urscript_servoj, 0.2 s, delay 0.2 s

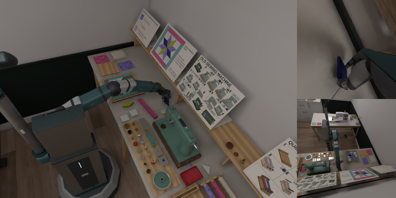R joints 87 68 49 24 -22, 107 -779 37, -22 -8 -97, 35 -94 0, 23, tips 14 20 124, 14 72 125, 7 44 69. Torso joints 558. Base. Camera -751 -122 1247, 57 -32 -75, -42 -90 7
servoj([1.5132, 1.1911, 0.8549, 0.4109, -0.3779])
rq_move(194)
set_thumb([0.014, 0.020, 0.124])
set_index([0.014, 0.072, 0.125])
set_middle([0.007, 0.044, 0.069])
set_torso([0.558])
set_base([0.000, 0.000, 0.0000])

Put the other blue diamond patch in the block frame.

servoj([1.5194, 0.9027, 1.3466, 0.2104, -0.3826])
rq_move(233)
set_thumb([0.015, 0.025, 0.123])
set_index([0.016, 0.068, 0.125])
set_base([0.000, 0.000, 0.0001])
